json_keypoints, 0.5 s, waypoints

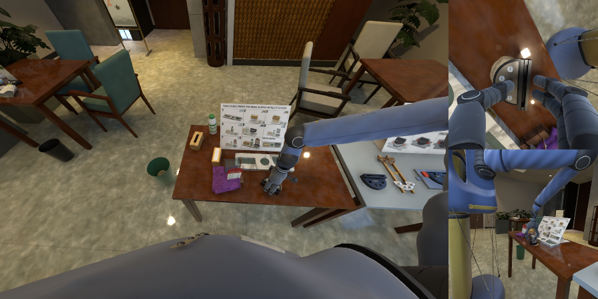R 480 -233 806, -4 2 -100, -84 54 4, 36, tips 0 -30 176, 15 29 178, -15 29 178. Base. Camera 130 -1 1585, 59 5 -80, 8 -100 0
{"arm": {"points": [485.2, -234.9, 925.9, 504.0, -247.7, 804.8, 457.0, -217.6, 807.2], "thumb": [0.0, -29.7, 176.5], "index": [15.2, 28.7, 177.8], "middle": [-15.2, 28.8, 177.9]}, "base": [0.0, 0.0, 0.000]}

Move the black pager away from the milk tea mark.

{"arm": {"points": [484.9, -235.2, 924.8, 500.3, -245.6, 803.9, 460.5, -220.0, 805.9], "thumb": [0.0, -24.6, 176.4], "index": [15.2, 24.7, 177.8], "middle": [-15.2, 24.8, 177.9]}, "base": [0.0, -0.1, 0.000]}
